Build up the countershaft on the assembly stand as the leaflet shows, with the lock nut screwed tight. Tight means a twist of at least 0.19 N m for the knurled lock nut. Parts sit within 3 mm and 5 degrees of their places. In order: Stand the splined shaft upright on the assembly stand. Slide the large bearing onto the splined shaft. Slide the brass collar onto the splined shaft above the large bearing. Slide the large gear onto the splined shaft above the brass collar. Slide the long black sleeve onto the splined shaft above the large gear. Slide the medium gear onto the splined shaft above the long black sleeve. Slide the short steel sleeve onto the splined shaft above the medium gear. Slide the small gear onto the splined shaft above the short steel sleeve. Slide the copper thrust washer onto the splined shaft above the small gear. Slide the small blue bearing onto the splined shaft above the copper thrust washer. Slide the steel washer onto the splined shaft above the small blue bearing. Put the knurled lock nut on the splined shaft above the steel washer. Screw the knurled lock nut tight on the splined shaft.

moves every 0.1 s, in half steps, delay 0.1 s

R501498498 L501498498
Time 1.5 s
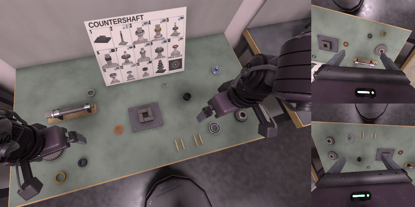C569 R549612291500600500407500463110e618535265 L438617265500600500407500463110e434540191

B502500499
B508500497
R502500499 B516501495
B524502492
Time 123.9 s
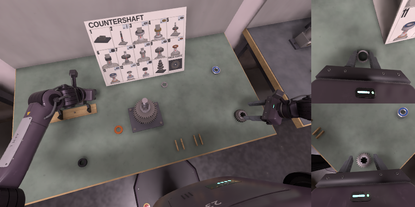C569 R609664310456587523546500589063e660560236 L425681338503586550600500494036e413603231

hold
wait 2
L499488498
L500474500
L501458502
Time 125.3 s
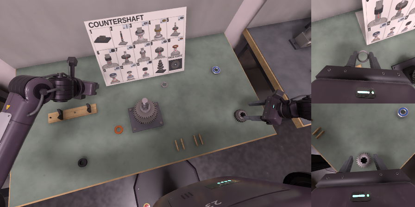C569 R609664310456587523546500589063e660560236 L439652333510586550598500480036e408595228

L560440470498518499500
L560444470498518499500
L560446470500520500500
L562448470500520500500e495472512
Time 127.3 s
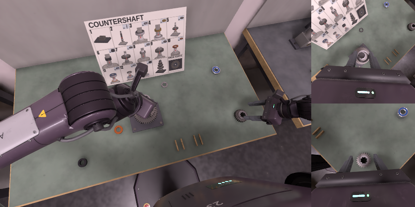C569 R609664310456587523546500589063e660559236 L495625307528586542584500445036e410571246

hold
L499500498
L498502499
L498508501
L497512503
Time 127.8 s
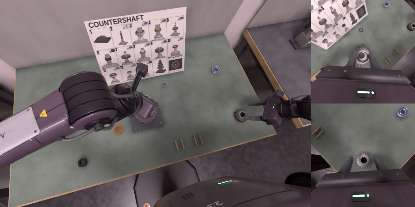C569 R609664310456587523546500589063e660559236 L495625308528586542584500445036e410571246

L498514501
L498518501
L499522498
L499522498
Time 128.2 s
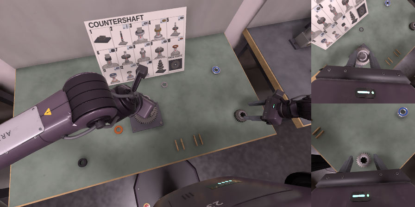C569 R609664310456587523546500589063e660559236 L495629309528586542584500445036e411574246

L499522496
L499522496
L499518498
L498512499
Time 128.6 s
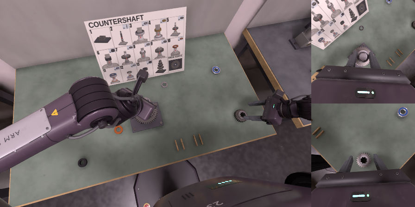C569 R609664310456587523546500589063e660559236 L495634308528586542584500445036e410576246

hold
L499500496
hold
hold
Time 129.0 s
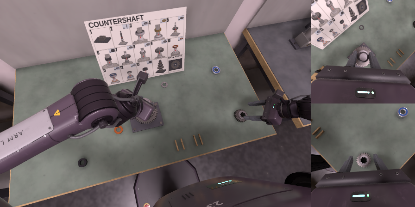C569 R609664310456587523546500589063e660559236 L495636308528586542584500445036e410577245

hold
L497500497
L497502497
L497504497
L497506497
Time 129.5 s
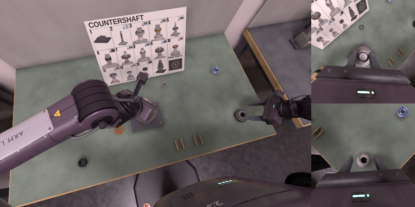C569 R609664310456587523546500589063e660559236 L495636308528586542584500445036e410577245

L498506499
L498506499
L499508496
L499506498
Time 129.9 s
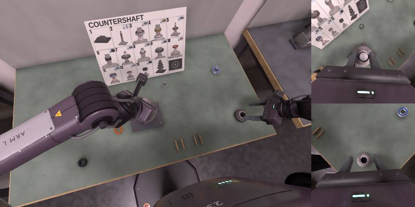C569 R609664310456587523546500589063e660559236 L495638308528586542584500445036e410578245

L499504498
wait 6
L497498497
hold
hold
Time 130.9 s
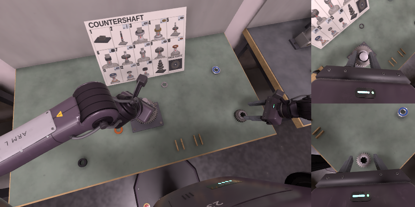C569 R609664310456587523546500589063e660559236 L495639308528586542584500445036e410578244

hold
L499502496
L499506496
L499512498e500500500
Re500508500 L499516498
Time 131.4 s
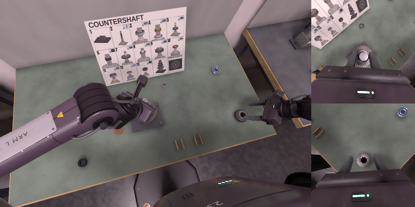C569 R609664310456587523546500589063e660559237 L495640308528586542584500445036e410578244

L499516498
L499516496
L499512496502500499500
L499510496
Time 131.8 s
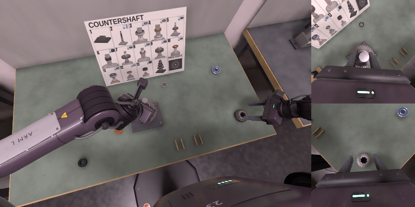C569 R609664310456587523546500589063e660560236 L495644308528586542584500445036e410580244

L498508499
L498508499
L498510499
L497512497
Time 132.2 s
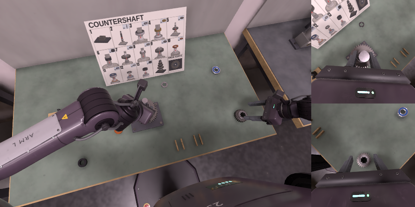C569 R609664310456587523546500589063e660560236 L495645308528586543584500445036e410581243

hold
hold
L499506496
L499502498498500501520
L499500498
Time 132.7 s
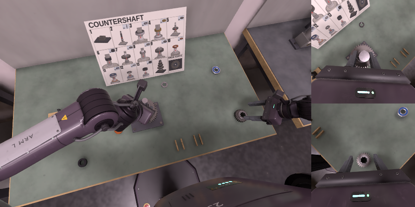C569 R609665310456587523546500589063e661560236 L495645308528586543584500445036e410581243

hold
hold
hold
hold
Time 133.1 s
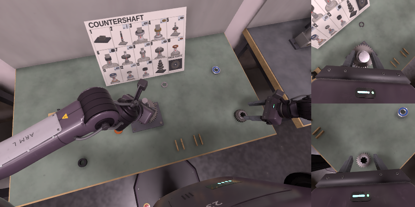C569 R609664310456587523546500589063e661560236 L495645308528586543584500445056e410581244

hold
hold
R499504496 L493498490
R499510498 L486496479
R499514498 L479492469
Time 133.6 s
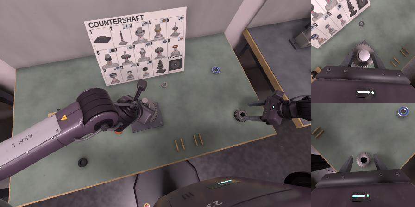C569 R609666310456587523546500589063e661560237 L494645306528586542584500445056e409580241

R499518496500500500503 L474490462
R498520494 L468492461
R499520496 L463494467498500501505
R499520498 L459496472498498501500
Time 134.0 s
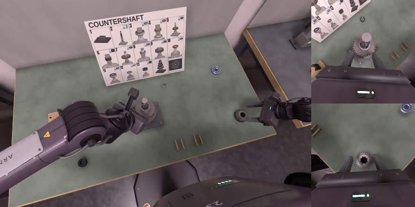C569 R609670310456587523546500589063e661561239 L487643299528586542584500445056e405578230

R499520498501500502497 L455496480498496501503
R501520498 L449498483497496503500
R499520496 L447498484497496503500
R497514497 L457498487498496501500
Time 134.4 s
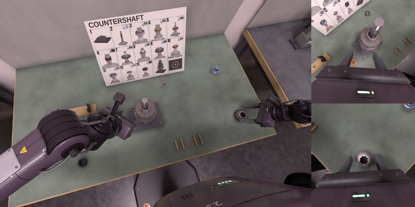C569 R609675310455586523546500589066e661562243 L476642295525588541585500448061e403575218

R498510499500500500504 L468500490498496501500
L482500495
hold
hold
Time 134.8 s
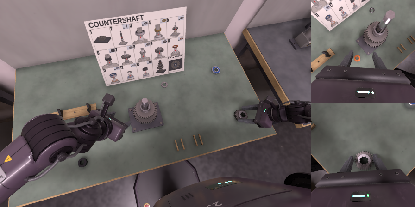C569 R609677310455586523546501589060e661563244 L472642294524588541586500449059e402574214

hold
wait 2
R501500498
R501502498502500499460
R501502498500500500460
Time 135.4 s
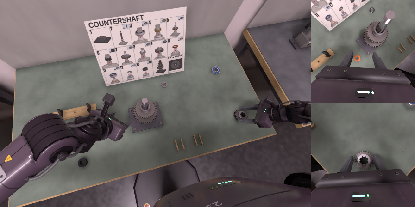C569 R609677310455586523546500589060e661563244 L472642294524588541586500450059e402574214

R499500498500500500460
hold
hold
hold
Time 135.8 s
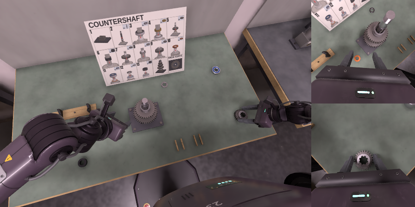C569 R609677310455586523546500589060e661563244 L472642294524588541586500450059e402574214

R499498498500500500460
R499498496500500500460
hold
hold
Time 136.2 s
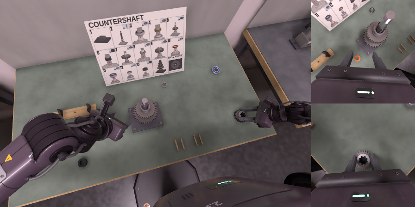C569 R609677310455586524546500589041e661563244 L472642294524588541586500450059e402574214

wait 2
R499488498 L496500495498500501500
R499474498 L493504496497498503500
R492458502 L491508498495498504500
R483446505500498500500 L491510496493498504500
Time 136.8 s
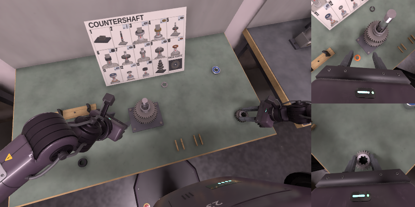C569 R609674310455586523546500589041e661561241 L471643294522589539587500450059e403575216

R462448511500496500500e500504492 L491512496493498504500
R442458515500494500500 L490514495493496504500e501496518
R430462516500492500500e500518529 L491512496493496504500
R423464516500490500500 L491512496493498504500
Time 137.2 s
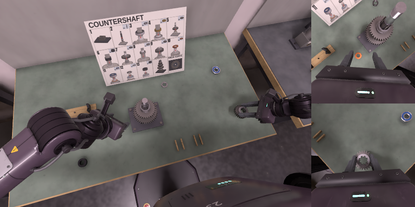C569 R600664312454586521543500590041e661563243 L469646293519592535588500452059e403575220

R421462516502490499500 L490514495493498504500
R420456517502492499500 L490512495493496504500
R419458515500492500500 L490512495491496505500
R419462515501490502500 L493512496493498504500
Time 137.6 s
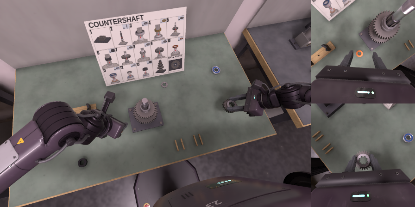C569 R582656316454587518537500593041e660567254 L467649293515594529589500454059e403576224

R421464516501490502500 L493510496493498504500
R425464515500492500500 L490510495493498504500
R428460510500492500500 L490510495493498504500
R426454503500490500500 L488512495493496504500
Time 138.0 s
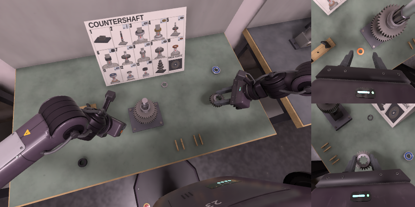C569 R565648320452587515530500595041e656572268 L466652293512596524590500455059e404577227

R425452499502490499500e467506572 L491514496493496504500
R425452499502492499500 L493516496491498505500
R426452494501492502500 L493516496491498505500
R426452490499490502500 L494516495492498502500
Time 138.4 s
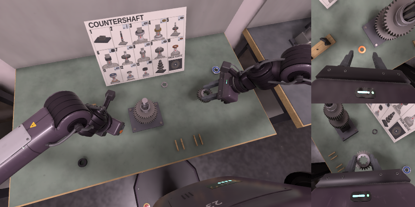C569 R548638320452587512523500597041e648573283 L464655292508598518591500457059e405577231

R432450488500490500500e452490564 L494514495492498502500
R436450487502490499500 L494514495493498504500e507496523
R435450485500492500500 L496516495493498504500
R435452483500492500500 L496516495495498504500e506494521
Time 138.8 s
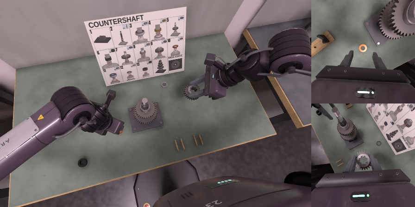C569 R533628318451587508516500599041e637570296 L462659292506599512591500459059e406577235

R433456484501492502500e442482550 L498516494495498504500
R432462482501492502500 L498514494495498504500
R432470482 L501518496494500502500
R434480481500496500500 L501520496494500502500
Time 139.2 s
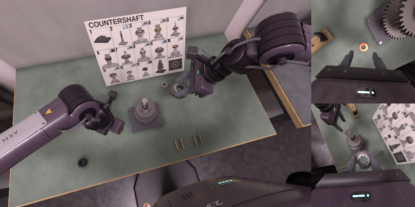C569 R518619315450586505510500599041e623567306 L462663291503600507592500460059e408576238

R432484482 L501514498496500501500e506498519
R434490480e431490528 L501514498496500501500
R439492476 L501514498497500503500e508496521
R443492475 L503514497497500503500
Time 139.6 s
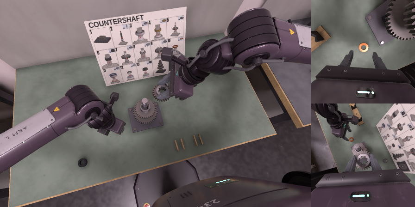C569 R503617311450587504509500600041e608565313 L462667291502600504592499460059e409576242

R452502478 L504516499497500503500
R458508485 L504518499496500501500
R476512490 L503514497
R494512493 L503508497498500501500
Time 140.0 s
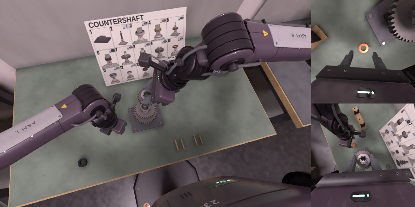C569 R492618307450587504509500600041e598565315 L462671291501600501592499460059e410577245

L505502496
hold
hold
hold
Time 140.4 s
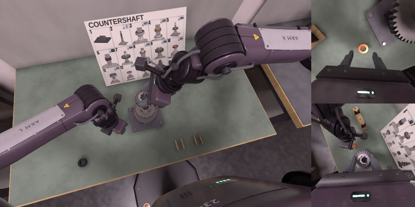C569 R491620307450586505509500600041e598566315 L462672291501600500592499460059e410577245

R502498499
hold
R504498499 L504498499
R506498498
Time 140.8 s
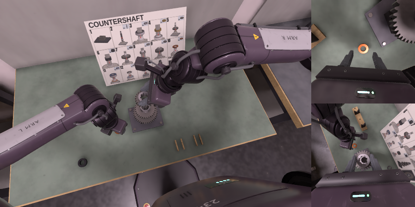C569 R491620307450587505509500600041e598566315 L462672291501600500592499460059e410577245

L504498499
hold
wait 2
R501498498
R499500498
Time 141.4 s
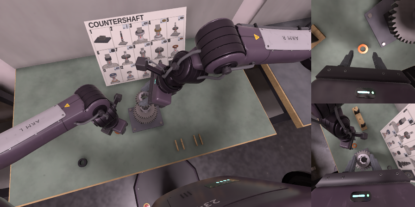C569 R492620307450587505509500600041e599566315 L463672291501600500592499460059e411577246

hold
R502500499
R504500499
R504500499
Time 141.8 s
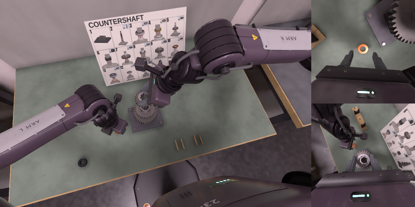C569 R491621307450587505509500600041e598566315 L463672291501600500592499460059e410577246

hold
hold
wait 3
R503496495
hold
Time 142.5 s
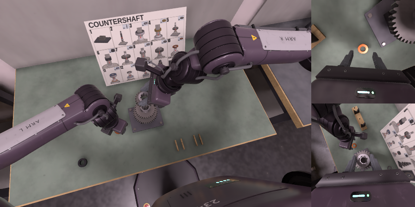C569 R491621307450587505509500600041e598566315 L463672291501600500592499460059e410577246

hold
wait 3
R502500499
R502502499
R503504497
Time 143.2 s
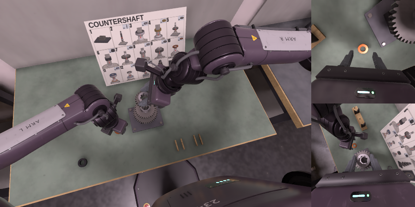C569 R491621307450587505509500600041e598567315 L463672291501600500592499460059e410577246

R503504497
R501504498
R502504499
hold
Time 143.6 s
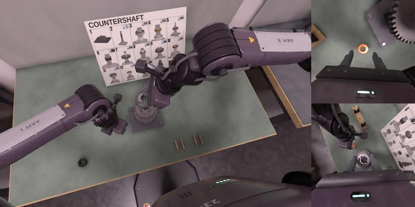C569 R491623307450587504509500600041e598568315 L463672291501600500592499460059e410577246

R503500497
R503498497
hold
hold
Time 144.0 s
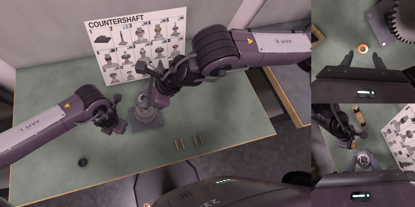C569 R491624307450587505509500600041e598568315 L463672291501600500592499460059e410577246

R502500499
R500504500
R501508498
R503512497
R503518497499500502500
